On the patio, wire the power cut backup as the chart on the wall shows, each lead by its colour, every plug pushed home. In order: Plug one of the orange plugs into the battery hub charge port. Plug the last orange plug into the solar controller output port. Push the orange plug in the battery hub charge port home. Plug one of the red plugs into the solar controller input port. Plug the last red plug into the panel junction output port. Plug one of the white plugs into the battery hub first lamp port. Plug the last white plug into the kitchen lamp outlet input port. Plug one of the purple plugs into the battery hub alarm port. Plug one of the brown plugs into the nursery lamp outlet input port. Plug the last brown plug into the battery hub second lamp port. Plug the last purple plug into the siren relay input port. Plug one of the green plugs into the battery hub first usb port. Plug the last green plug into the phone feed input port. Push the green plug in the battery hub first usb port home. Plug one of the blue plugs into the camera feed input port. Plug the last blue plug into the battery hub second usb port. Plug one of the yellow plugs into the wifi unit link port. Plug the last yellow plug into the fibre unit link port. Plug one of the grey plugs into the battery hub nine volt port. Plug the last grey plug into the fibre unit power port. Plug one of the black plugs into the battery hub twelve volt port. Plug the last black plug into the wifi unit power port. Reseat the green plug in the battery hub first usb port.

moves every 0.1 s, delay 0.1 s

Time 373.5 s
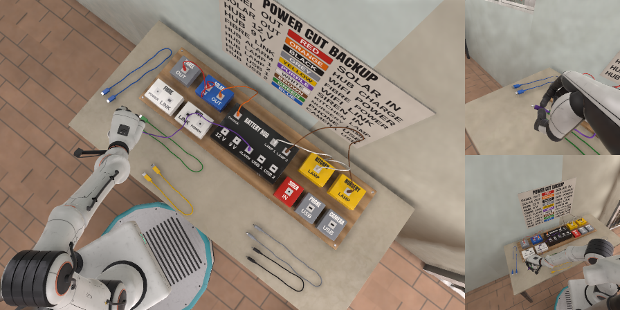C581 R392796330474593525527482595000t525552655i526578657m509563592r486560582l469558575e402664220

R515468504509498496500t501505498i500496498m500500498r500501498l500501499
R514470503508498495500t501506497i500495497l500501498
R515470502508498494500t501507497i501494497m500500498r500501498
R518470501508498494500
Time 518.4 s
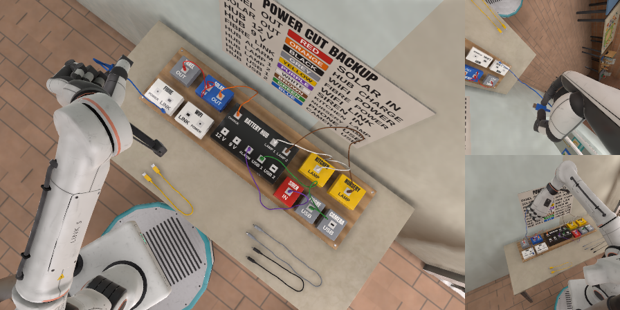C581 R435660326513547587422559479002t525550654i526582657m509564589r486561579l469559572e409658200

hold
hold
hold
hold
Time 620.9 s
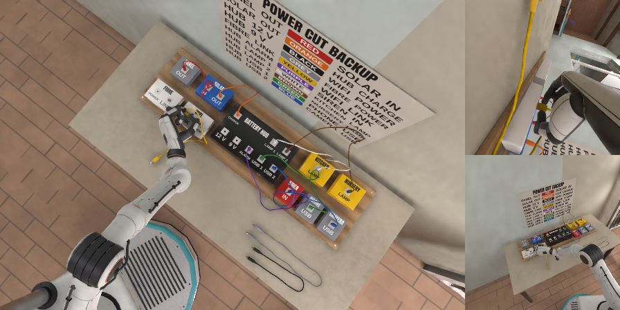C581 R455803344555535576420497559009t523545654i525588657m509562593r486560582l469558575e417695223

Rt501500500m500500509r500498507l500499505
R500502499m500502505
R499503498m500501503r500501505l500500502
R498502496500500499500m500500502r500500503l500500502
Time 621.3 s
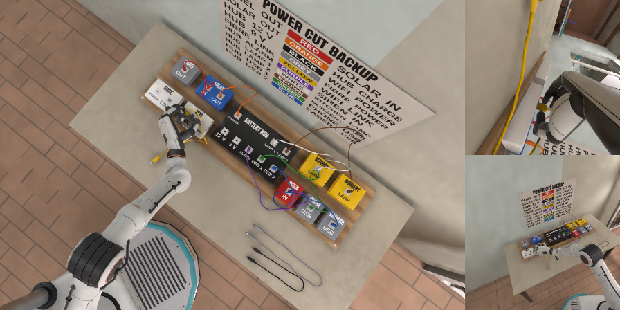C581 R455803343555534576420497559011t524543654i525590657m509562603r486557590l469556581e417695223

R498498496m500500502r500500503l500500502
R496496495l501500502
R493498492
R491498489r500500501
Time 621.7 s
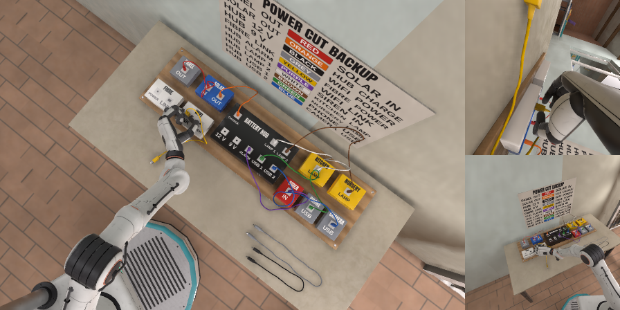C581 R453802342555534576419498559011t524544654i525590657m509562605r486557593l470556584e416693222

R490495487l500500501
R489492485
R488491484
R491492488
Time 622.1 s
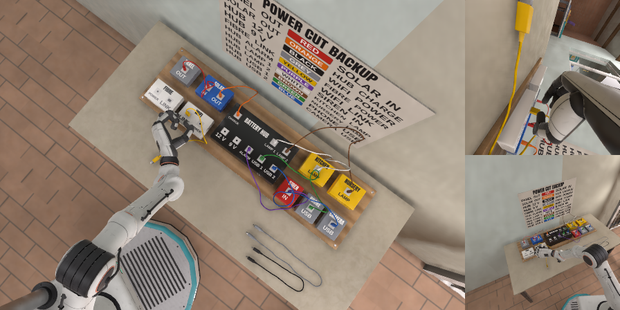C581 R449799336555534576419498559011t524544654i525590657m509562605r486557594l470556585e414689220

hold
R500500499
hold
hold
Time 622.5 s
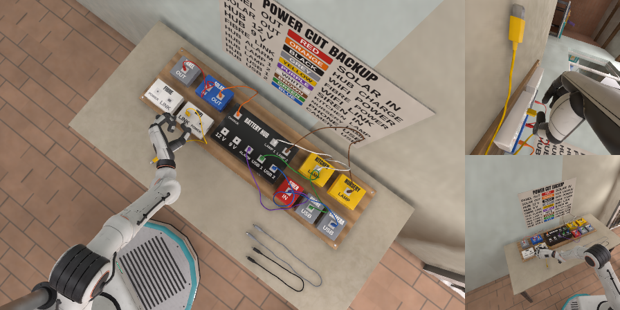C581 R447797334555534576420498559011t524544654i525590657m509562605r486557594l470556585e413686217

R498500497498501500500t500501500i500498499
R495498494496503500500t501504499i501496498m500500498r500500498l500500498
R492495490494505499500t500501500i500498500m499500500r500499500l501500500
R489493486491507498500t500503499i500496499m500500498r500500498l501500498
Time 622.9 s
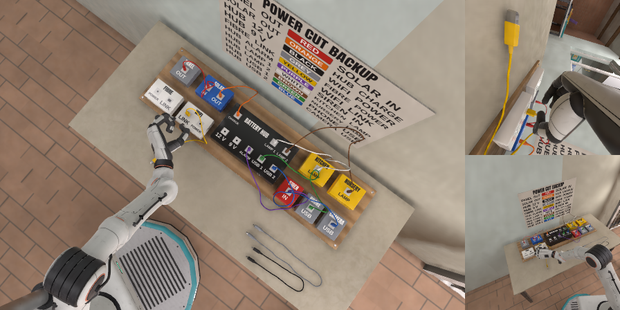C581 R446797332557537573421500562008t525546654i525588656m509562604r486557593l470556584e411684216

R487491484489508498500t500499501i500501501m500500502r500500501l500500501
R487492483487509499500
R489494485487509500500
R491496487487508501500
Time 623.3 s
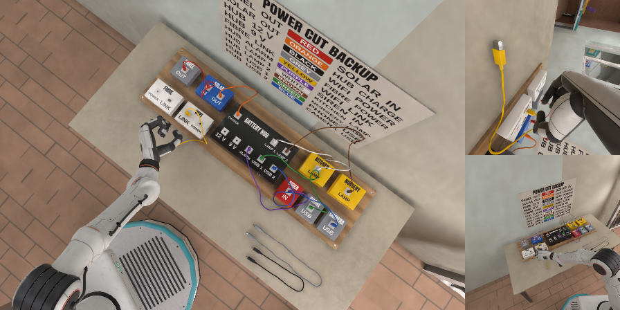C581 R441793325566546559429513569008t525545655i525589657m509561605r486557594l470556584e402674209

R492498488487508502500
R493499489486508503500
R493499490486507505500
R493499490487506506500
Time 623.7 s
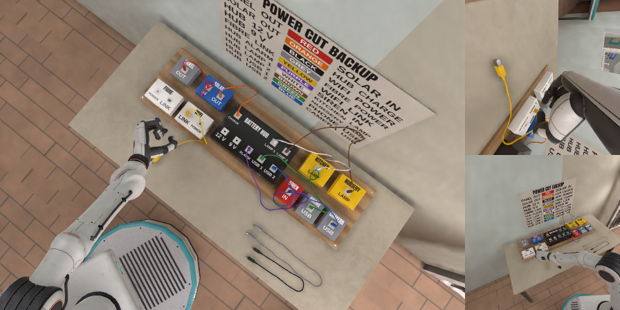C581 R438793319570558541437525573009t525545655i525589657m509561606r486557594l470556585e395670204

R494500491490506506500
R497501494494504504500
hold
hold
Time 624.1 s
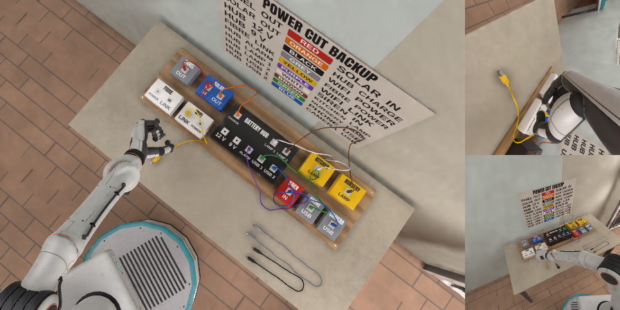C581 R436793315569567528440531574009t525545655i525589657m509561606r486557594l470556585e393668202

hold
hold
R502501498498501500500
R504502495496503501500
R505503493494505502500
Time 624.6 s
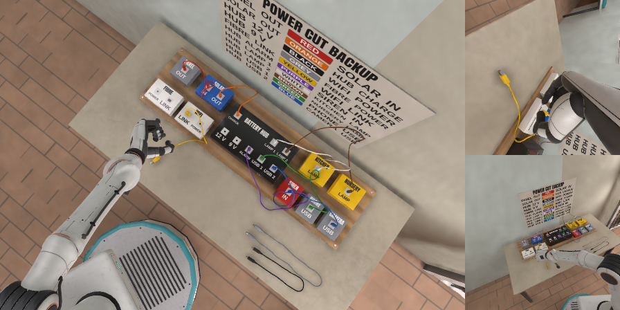C581 R437793315569568526440532574009t525545655i525589657m509561606r486557594l470556585e393668202

R503504491492505504500
R499503490490505506500
R495503490490504507500
R491502491491502508500
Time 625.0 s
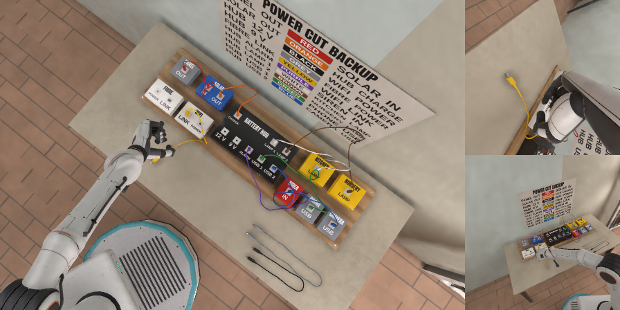C581 R437795310565575512443537574009t525545655i525589657m509561606r486557594l470556585e394669203

R489501493493501508500
R490500496495501507500
R494501498497501504500
R498501499
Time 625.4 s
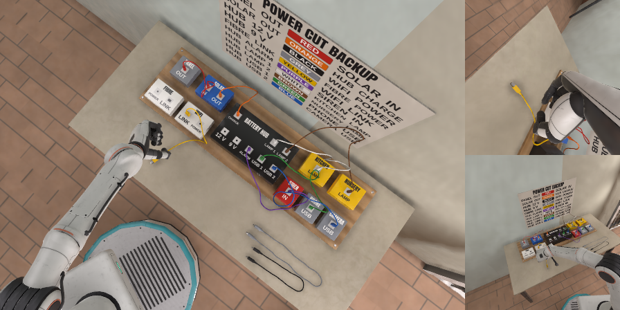C581 R433795308557582504441538571009t525545655i525589657m509561606r486557594l470556585e394670204

hold
hold
hold
R500502498499500502500
R499503497497501504500
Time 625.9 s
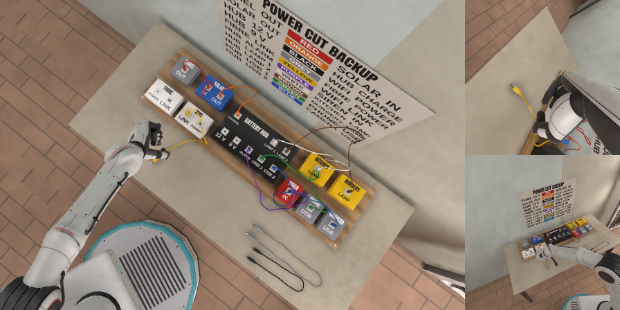C581 R432795307556582503441538571009t525545655i525589657m509561606r486557594l470556585e394670204

R499504496496502506500
R498504495495502508500
R498506493493502511500
R498507492493502513500
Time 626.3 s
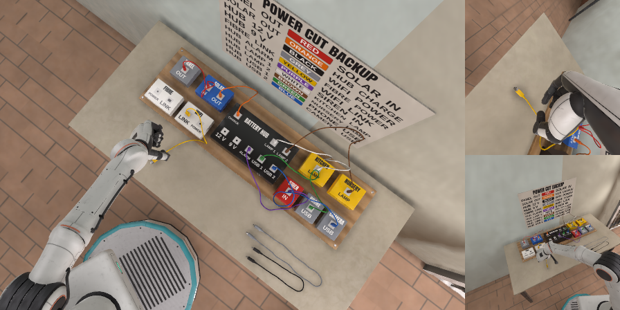C581 R431797305548588496438537569009t525545655i525589657m509561606r486557594l470556585e396671206

R498507492493503515500
R498507492494503516500
R499508492494503516500
R499508492495503517500
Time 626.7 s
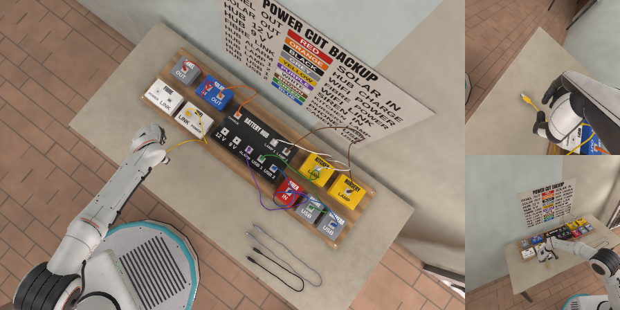C581 R429800302527595486433530568009t525545655i525589657m509561606r486557594l470556585e402675210

R499508493496503516500
R500507493497502515500
R499506492498502515500
R500506492499503516500
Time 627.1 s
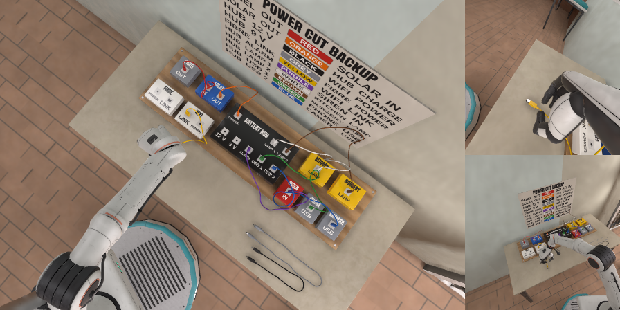C581 R427802298504598480430517569009t525545655i525589657m509561606r486557594l470556585e409681214

R500506493499503516500
R500507493499503517500
R499506494500503515500
R500506494500503513500
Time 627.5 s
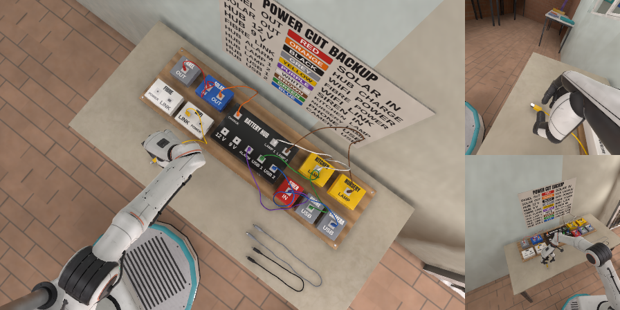C581 R426804296480596479430501572009t525545655i525589657m509561606r486557594l470556585e417687216

R500504496500502509500
R500503497500502506500
hold
R500502498
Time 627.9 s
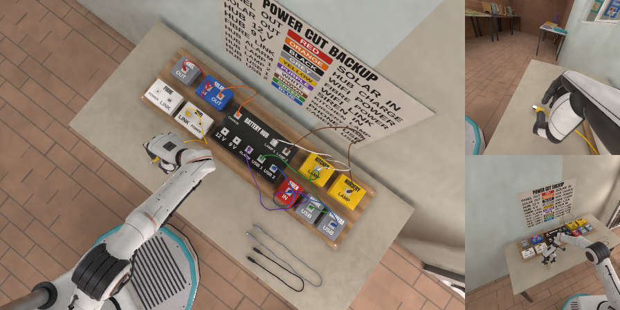C581 R425805295468593480433493574009t525545655i525589657m509561606r486557594l470556585e422691217

hold
hold
R499502500
R499504500
R498506501
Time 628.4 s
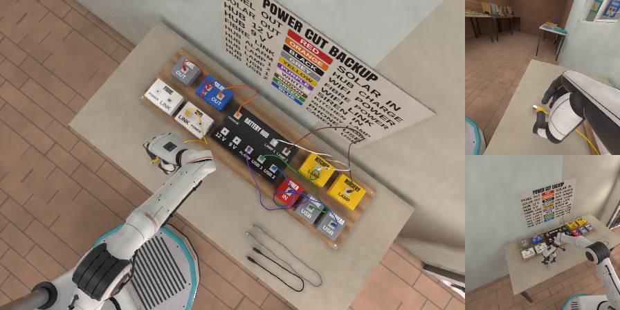C581 R425805294468593480433493574009t525545655i525589657m509561606r486557594l470556585e422691217

R497508503
R497510504
R497512504
R496513504500500499500
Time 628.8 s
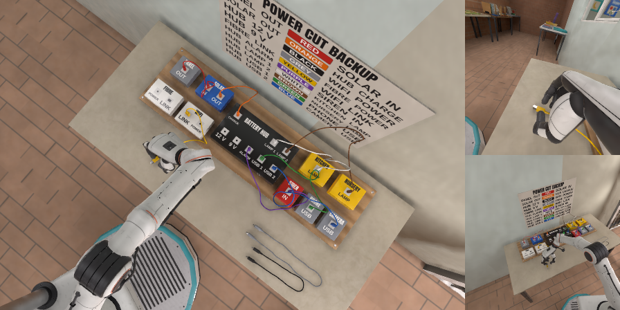C581 R424808296468593480433493574009t525545655i525589657m509561606r486557594l470556585e422693219

R496512503
R496511503500501500500
R497512503500501500500
R497512503
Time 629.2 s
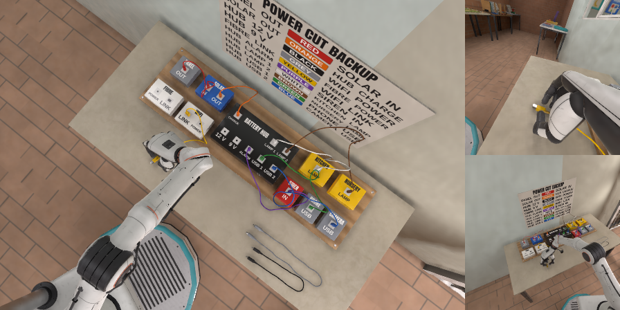C581 R422813298468593480433494574009t525545655i525589657m509561606r486557594l470556585e422696221

R497509503
R498506502
R499505501
hold
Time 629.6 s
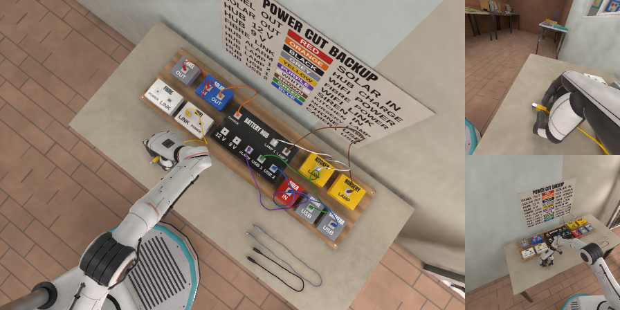C581 R421817299468593479434494574009t525545655i525589657m509561606r486557594l470556585e422699223

hold
hold
hold
R500501500
R500502500
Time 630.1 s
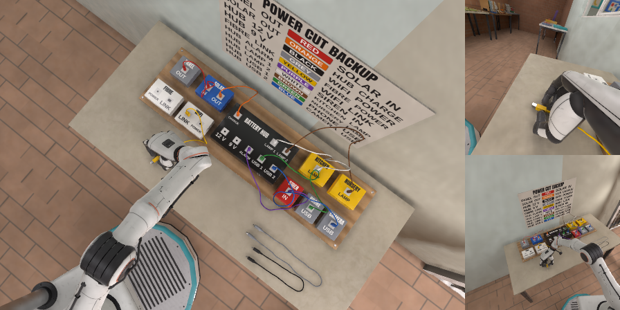C581 R421818299468593480434494574009t525545655i525589657m509561606r486557594l470556585e422699223

hold
R499502499
R499502499
R500502499
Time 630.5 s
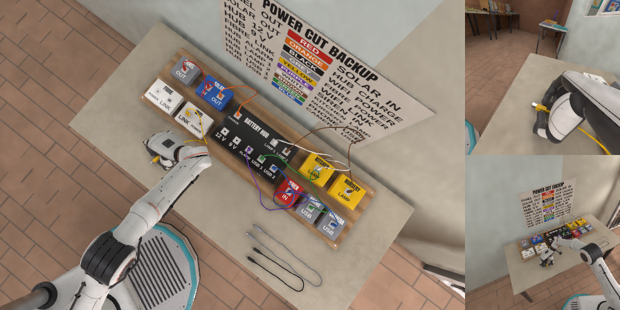C581 R421818299468593480434494574009t525545655i525589657m509561606r486557594l470556585e422699223

R500502499
R500502499
R500502499
R500502499
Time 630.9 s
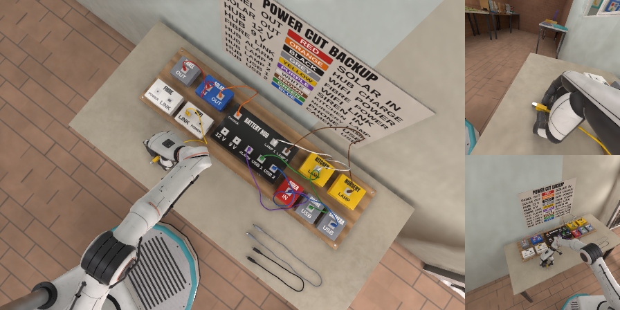C581 R421819299468593480434494574009t525545655i525589657m509561606r486557594l470556585e423699223

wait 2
Rt499505500i500495500
R500501500
Ri500495500
Rt500503500i501495500
Ri500495500
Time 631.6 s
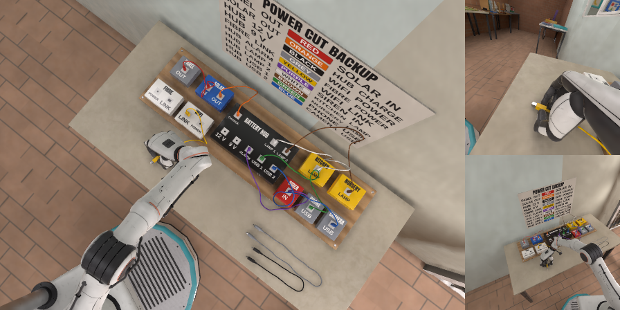C581 R421819299469593480434494574002t524550655i525584657m509561606r486557594l470556585e423700224

Rt500503500i500494500
R500502499t500500499i500498498
Rt501503498i501496497m500500497r500500497l501500497
Rt501506496i501493495m500499495r500500496
